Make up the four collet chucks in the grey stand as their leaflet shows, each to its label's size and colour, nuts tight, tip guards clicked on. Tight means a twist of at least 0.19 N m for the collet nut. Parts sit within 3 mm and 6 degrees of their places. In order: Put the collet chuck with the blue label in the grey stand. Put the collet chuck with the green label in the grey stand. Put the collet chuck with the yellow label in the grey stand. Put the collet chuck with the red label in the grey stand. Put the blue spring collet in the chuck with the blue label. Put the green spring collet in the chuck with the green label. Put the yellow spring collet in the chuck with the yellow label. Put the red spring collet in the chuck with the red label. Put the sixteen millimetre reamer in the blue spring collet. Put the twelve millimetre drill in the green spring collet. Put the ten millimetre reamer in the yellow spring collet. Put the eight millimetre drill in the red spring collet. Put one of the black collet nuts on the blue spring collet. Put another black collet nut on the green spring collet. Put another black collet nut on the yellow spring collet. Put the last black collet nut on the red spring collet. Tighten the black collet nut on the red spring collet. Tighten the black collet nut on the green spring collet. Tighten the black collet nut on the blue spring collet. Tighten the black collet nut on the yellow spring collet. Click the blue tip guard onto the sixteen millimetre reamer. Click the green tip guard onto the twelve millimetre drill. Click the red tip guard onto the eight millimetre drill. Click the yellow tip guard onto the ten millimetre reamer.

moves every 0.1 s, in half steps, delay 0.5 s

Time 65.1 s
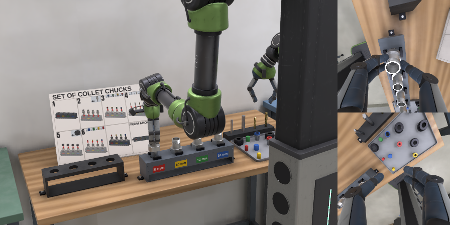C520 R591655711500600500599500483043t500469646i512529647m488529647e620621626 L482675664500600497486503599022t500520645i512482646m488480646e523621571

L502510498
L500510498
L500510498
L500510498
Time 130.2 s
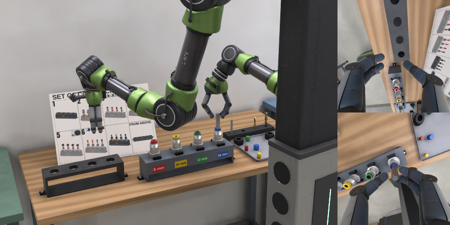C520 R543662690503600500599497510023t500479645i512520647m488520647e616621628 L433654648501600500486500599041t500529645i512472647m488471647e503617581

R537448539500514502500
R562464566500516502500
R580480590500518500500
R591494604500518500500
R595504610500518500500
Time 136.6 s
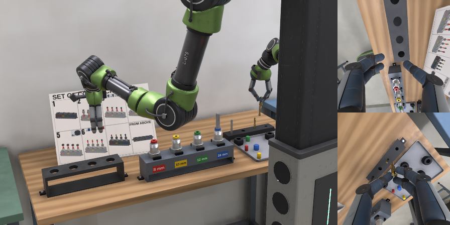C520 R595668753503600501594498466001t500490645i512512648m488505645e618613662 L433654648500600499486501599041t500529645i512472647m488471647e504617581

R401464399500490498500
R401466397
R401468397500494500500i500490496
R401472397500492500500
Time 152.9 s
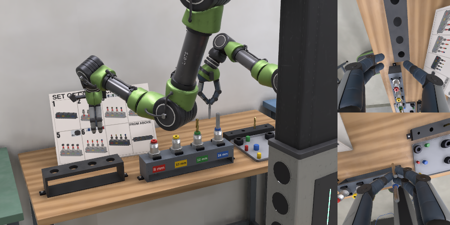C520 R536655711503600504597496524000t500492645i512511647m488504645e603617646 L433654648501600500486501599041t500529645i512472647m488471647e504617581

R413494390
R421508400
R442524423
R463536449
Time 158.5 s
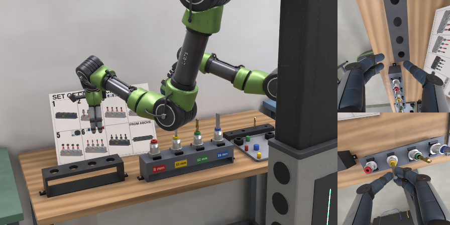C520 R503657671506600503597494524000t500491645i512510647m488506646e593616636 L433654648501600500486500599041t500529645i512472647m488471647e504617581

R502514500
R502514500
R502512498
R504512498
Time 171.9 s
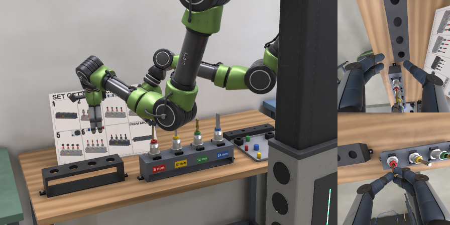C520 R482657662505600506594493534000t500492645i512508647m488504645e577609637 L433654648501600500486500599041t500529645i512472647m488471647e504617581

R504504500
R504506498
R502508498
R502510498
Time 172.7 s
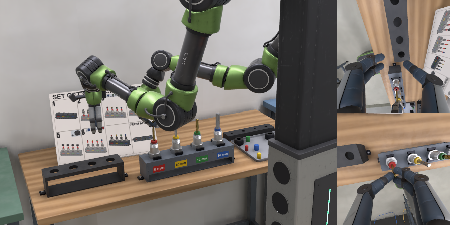C520 R482658662508599509593489534000t500492645i512508647m488504645e576609637 L433654648501600500486500599041t500529645i512472647m488471647e504617581

R504512500
R504512500
R502514500
R502514498
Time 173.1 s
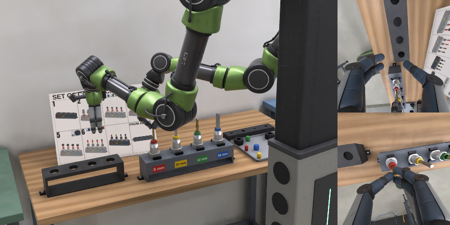C520 R482661662509599509593489534000t500492645i512508647m488504645e576609637 L433654648501600500486500599041t500529645i512472647m488471647e504617581

R502514498
R502512498
R504512500
R504512500
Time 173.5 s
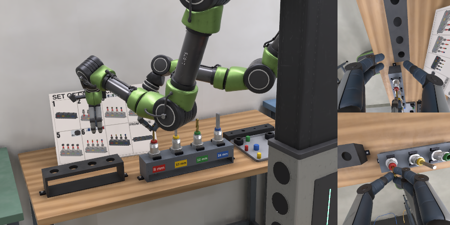C520 R482663662508599509593489534000t500492645i512508647m488504645e576609637 L433654648501600500486500599041t500529645i512472647m488471647e504617581

R504510500
hold
hold
hold
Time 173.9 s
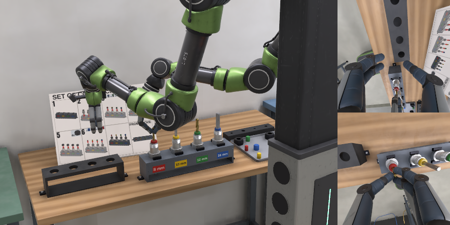C520 R482665662508599509593489534000t500492645i512508647m488504645e576609637 L433654648501600500486500599041t500529645i512472647m488471647e504617581

hold
hold
hold
R504498500
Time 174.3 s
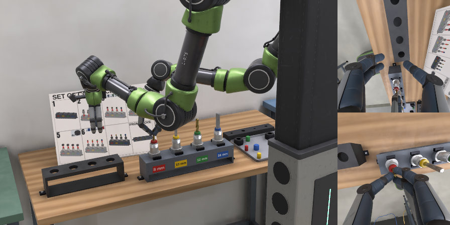C520 R482667662508599509593489534000t500492645i512508647m488504645e576609637 L433654648501600500486500599041t500529645i512472647m488471647e504617581

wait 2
R504498500t500499500i500498499m500503501
Rt500489501i500510500m500514502
Rt500479501i500520500m500524502
Rt500475500i500523499m500527500
Ri500519500
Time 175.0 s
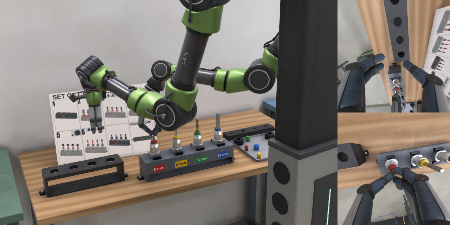C520 R482667662508599509593489534000t500492645i512508647m488504645e576609637 L433654648501600500486500599041t500529645i512472647m488471647e504617581

Ri500511499
Rm500504500
hold
R504496498i500501500
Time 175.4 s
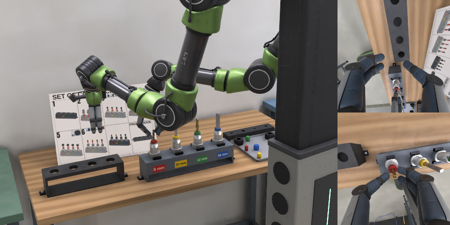C520 R482667662508599509593489534025t500478646i512520647m488520647e576609637 L433654648501600500486500599041t500529645i512472647m488471647e504617581

hold
R504482500500502500500
R504460500498504502500
R510446510
R523444525498506502500
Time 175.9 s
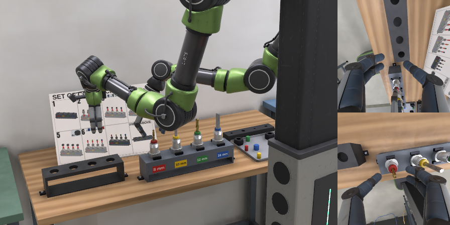C520 R482667662508599509593489534053t500464645i512534646m488535646e576609637 L433654648501600500486500599041t500529645i512472647m488471647e504617581

R545454547498506502500
R572468570498506502500
R592482584498506502500
R606494591498506502500
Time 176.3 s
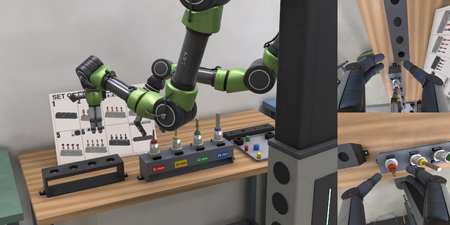C520 R482665662508599508594489533053t500464645i512534646m488535647e576609637 L433654648501600500486500599041t500529645i512472647m488471647e504617581

R612502589498506502500
R614508587498506502500
R614510585498506502500
R616512585498506502500
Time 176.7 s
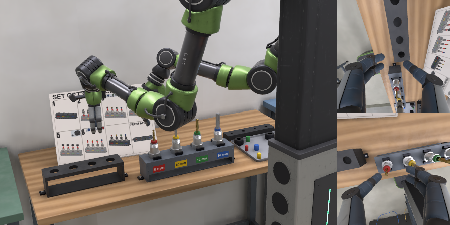C520 R487657668507600507595491530053t500464645i512534646m488535647e580611638 L433654648501600500486500599041t500529645i512472647m488471647e504617581

R618514583498506502500
R620518579498506500500
R620520577498506500500
R620522577498506500500
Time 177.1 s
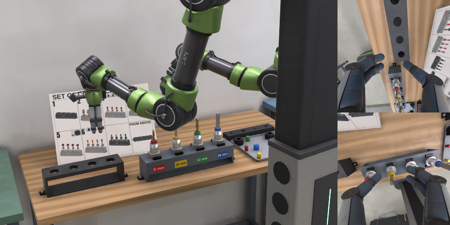C520 R504657683505600505596493527053t500464645i512534646m488535647e591615640 L433654648501600500486500599041t500529645i512472647m488471647e504617581

R620524575498506502500
R620524575500508502500
R622526573500508502500
R622528571498506502500
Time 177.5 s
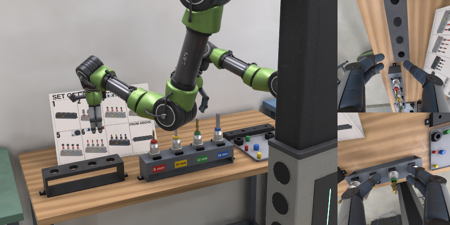C520 R523659697504600504597495524053t500464645i512534646m488535647e600617641 L433654648501600500486500599041t500529645i512472647m488471647e504617581

R624532567498506502500
R622534567498508502500
R624536565500512502500
R622538563500512502500
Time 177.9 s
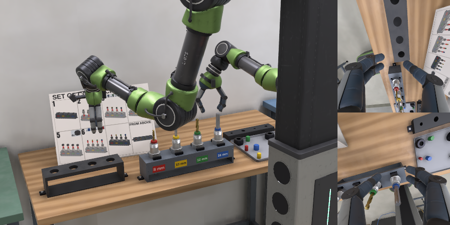C520 R542663710503600502598497521053t500464645i512534646m488535647e607618642 L433654648501600500486500599041t500529645i512472647m488471647e504617581

R624542559500512500500
R622544557498510500500
R621550555498508500500
R619556551500510500500
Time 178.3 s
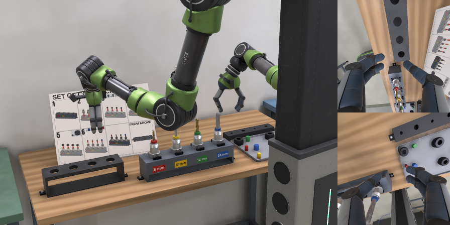C520 R561668721501600501599499517053t500464645i512534646m488535647e612618644 L433654648501600500486500599041t500529645i512472647m488471647e504617581

R615568545502510500500
R607580535502512500500
R587586524502512500500
R558584512500510498500
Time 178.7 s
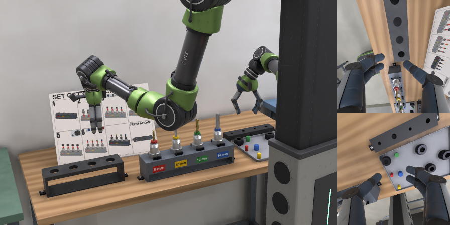C520 R581675732500600500599500510053t500464645i512534646m488535647e616617649 L433654648501600500486500599041t500529645i512472647m488471647e504617581

R530566505
R512540500
R504516498
hold
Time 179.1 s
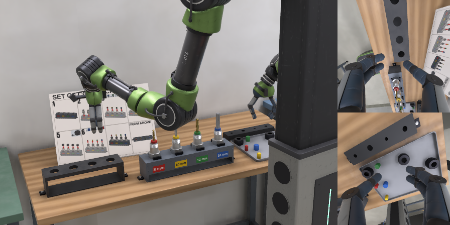C520 R599686740499600500600501505053t500464645i512534646m488535647e620615655 L433654648501600500486500599041t500529645i512472647m488471647e504617581

hold
hold
hold
hold
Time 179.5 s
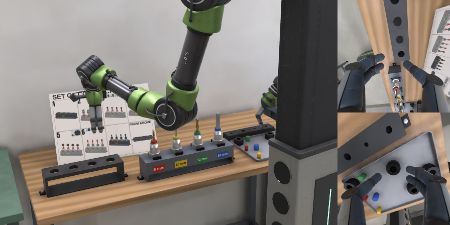C520 R606697742500600499600500501053t500464645i512534646m488535647e622613660 L433654648500600500486501599041t500529645i512472647m488471647e504617581

R498498498
hold
R498498498
hold
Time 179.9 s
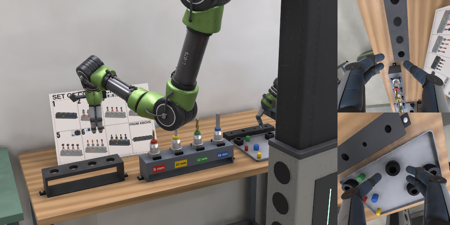C520 R607698742500600500600500500053t500464645i512534646m488535647e622613660 L433654648500600500486501599041t500529645i512472647m488471647e504617581

hold
R498518500t500502500i500499500m500498500
R496536500t500505499i500496499m500496499
R496548500502500500500t500502500i500499500m500499500
R496548500t500505500i500496500m500496500
R498534498t500499501i500500501m500500501
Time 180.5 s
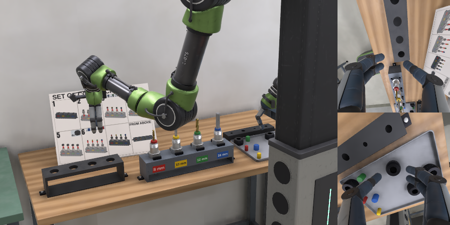C520 R606698742500600500600500500053t500464645i512534646m488535647e622613660 L433654648500600500486501599041t500529645i512472647m488471647e504617581

hold
Rm500501500
hold
hold
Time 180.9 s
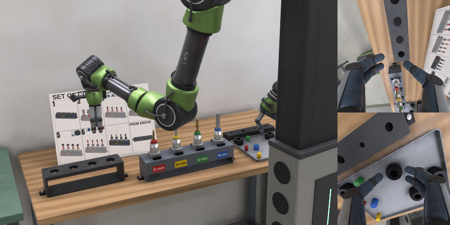C520 R606704742500600500600500500048t500467645i512532646m488532646e622612663 L433654648500600500486501599041t500529645i512472647m488471647e504617581

Rt500506500i500494500m500495500
hold
Rt500506500i500494500m500495500
Rt500506500i500494500m500495500
Rt500506500i500494500m500495500
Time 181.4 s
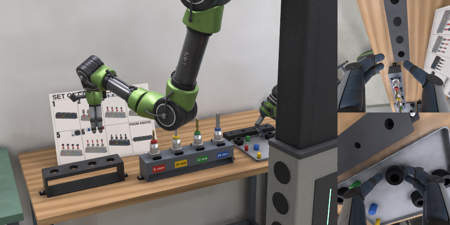C520 R605707742500600500600500500048t500467646i512532647m488532647e622611665 L433654648500600500486501599041t500529645i512472647m488471647e504617581

Rt500502499i500498499m500499499
Rt500505498i500496499m500496499
Rt500510497i500493498m500493498
Rt500512496i500491497m500491498
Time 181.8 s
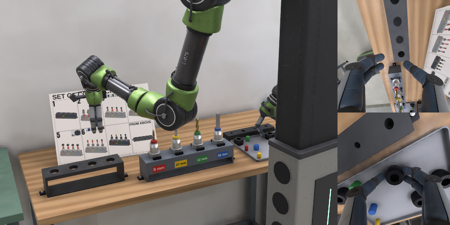C520 R605707742500600500600500500037t500473646i512526647m488528647e622611665 L433654648500600500486501599041t500529645i512472647m488471647e504617581

hold
Ri500490498m500491498
Ri500490498
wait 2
R500472498
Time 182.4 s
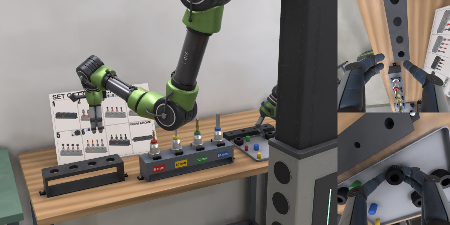C520 R605707742500600500600500500033t500475645i512525647m488526647e622611665 L433654648500600500486501599041t500529645i512472647m488471647e504617581

R498442496500496502500
R490408488500492502500
R477386477500486500500
R461380463500484500500
R447384451500482500500
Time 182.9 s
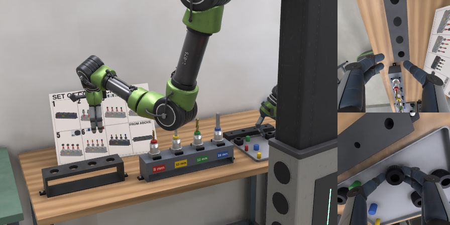C520 R605707742500600500600500500033t500475645i512525647m488526647e622611665 L433654648500600500486501599041t500529645i512472647m488471647e504617581

R434394442500480500500
R426402436498478500500
R420410430498478500500
R416418426498478500500
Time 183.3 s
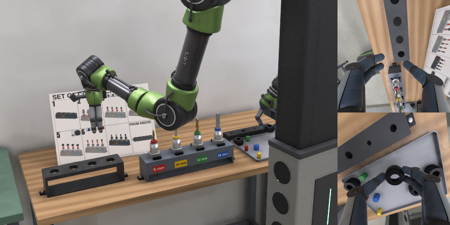C520 R604695741499600501600501504033t500476645i512525647m488526647e621614658 L433654648500600499486501599041t500529645i512472647m488471647e504617581

R412424422500480500500
R408430420500480500500
R406434420500482500500
R406438420498482500500
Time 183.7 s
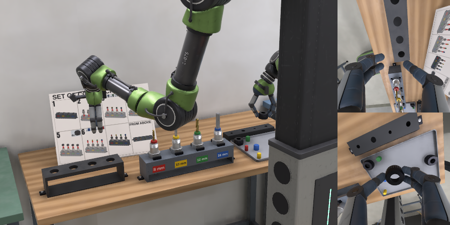C520 R594678733500600501599500515033t500476645i512525647m488526647e619618648 L433654648501600500486501599041t500529645i512472647m488471647e504617581

R404444418498482502500
R402448417498480502500
R402454415498480502500
R402460413498478500500
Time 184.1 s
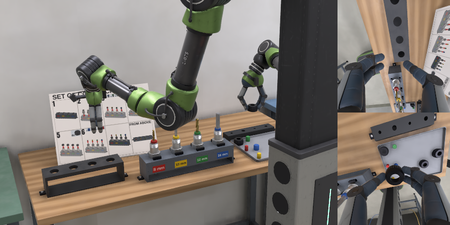C520 R580665721500600501596500526033t500476645i512525647m488526647e617619641 L433654648500600499486501599041t500529645i512472647m488471647e503617581

R404474416500476500500
R412488424500476502500
R433510444500480502500
R459526463
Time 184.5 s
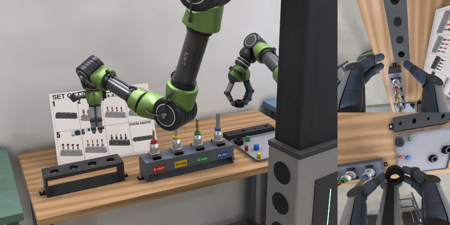C520 R565656708500600501593500536033t500476645i512525647m488526647e615620636 L433654648501600500486501599041t500529645i512472647m488471647e503617581

R481526480
hold
R500504496
hold
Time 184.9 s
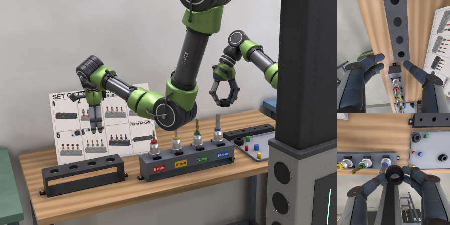C520 R549651694500600501588499548033t500476645i512525647m488526647e612620635 L433654648501600500486501599041t500529645i512472647m488471647e503617581

hold
R502506500500492500500
R502516498500486500500
R502532498498476500500
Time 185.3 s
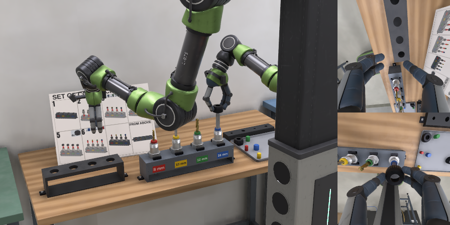C520 R543654690500600501585500552033t500476645i512525647m488526647e611620634 L433654648501600500486501599041t500529645i512472647m488471647e503617581

R502544498498466500500
R502554498500458500500
R502558498500454500500t500509498i500489497m500490498
R502560498500452500500
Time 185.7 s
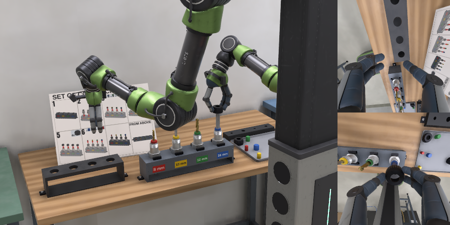C520 R543655689500600501584500554033t500476645i512525647m488526647e611620634 L433654648501600500486500599041t500529645i512472647m488471647e503617581

R502558498500450500500
R504550498500450500500
R502540498500452500500
R502526498500456500500
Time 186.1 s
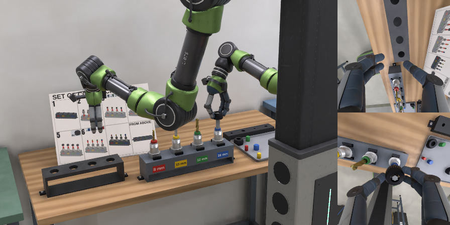C520 R543663689500600500573500569033t500476645i512525647m488526647e610620635 L433654648501600500486500599041t500529645i512472647m488471647e503617581

R502518498498464500500
R502510498500476500500
hold
hold
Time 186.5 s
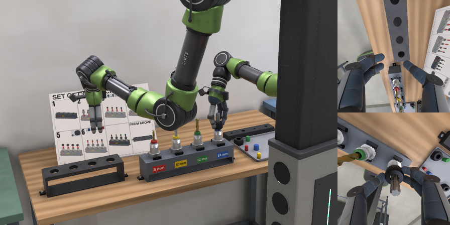C520 R543672689500600500551500586033t500475645i512524647m488525647e608619637 L433654648501600500486500599041t500529645i512472647m488471647e503617581

hold
hold
R500498500500550500500t500513496m500490497
R502498502500600500500i500489496
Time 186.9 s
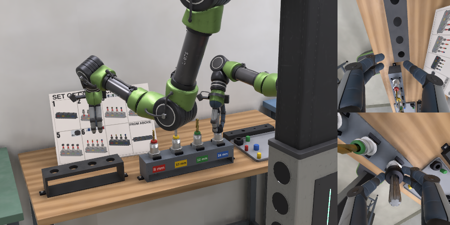C520 R544675689500600500534500594033t500475645i512524647m488525647e606619640 L433654648501600500486500599041t500529645i512472647m488471647e504617581

R502498500500640500500
R502498500500654502500
R502496500500658504500
R502496500500658504500
